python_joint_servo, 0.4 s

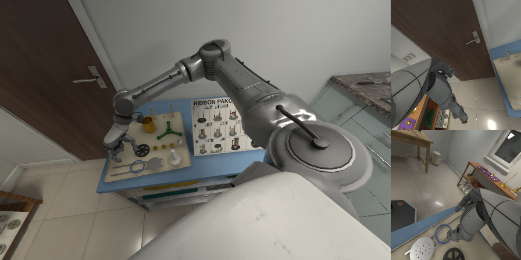R joints 83 41 -86 109 110 -44 -23, 506 37 148, -18 -3 -98, -16 99 0, 36, tips 13 15 134, 16 87 135, 6 47 80, -11 43 71. L joints 62 69 -19 125 75 -106 57, 582 314 463, 0 0 -100, -100 0 0, 104, tips 9 10 133, 25 -112 135, 7 -113 135, -11 -113 131. Torso joints 749. Base. Head -35 50. Camera 118 -43 642, 52 -37 -77, -57 -82 0
right.servo_j([1.451, 0.715, -1.493, 1.904, 1.927, -0.777, -0.406])
right.gripper.move(0.036)
right.move_thumb(0.013, 0.015, 0.134)
right.move_index(0.016, 0.087, 0.135)
right.move_middle(0.006, 0.047, 0.080)
right.move_ring(-0.011, 0.043, 0.071)
left.servo_j([1.074, 1.209, -0.328, 2.174, 1.310, -1.856, 0.996])
left.gripper.move(0.104)
left.move_thumb(0.009, 0.010, 0.133)
left.move_index(0.025, -0.112, 0.135)
left.move_middle(0.007, -0.113, 0.135)
left.move_ring(-0.011, -0.113, 0.131)
torso.move(0.749)
base.move(0.000, 0.000, 0.000)
head.move(-0.611, 0.879)

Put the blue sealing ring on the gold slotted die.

right.servo_j([1.333, 0.644, -1.564, 1.823, 1.814, -0.703, -0.461])
right.move_thumb(0.013, 0.014, 0.134)
right.move_middle(0.006, 0.047, 0.081)
left.servo_j([1.080, 1.210, -0.326, 2.171, 1.314, -1.858, 0.995])
torso.move(0.747)
head.move(-0.609, 0.879)
